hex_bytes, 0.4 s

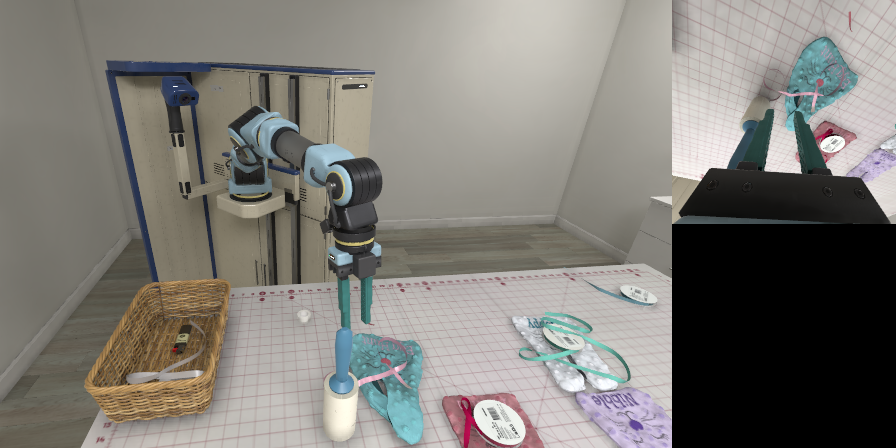R 49 408 486, 7 99 -12, 89 -1 45, 29. Camera 1482, 1 42 91, 100 -3 0

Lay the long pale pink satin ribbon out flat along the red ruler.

634B719CD7E46CE6DCB0A
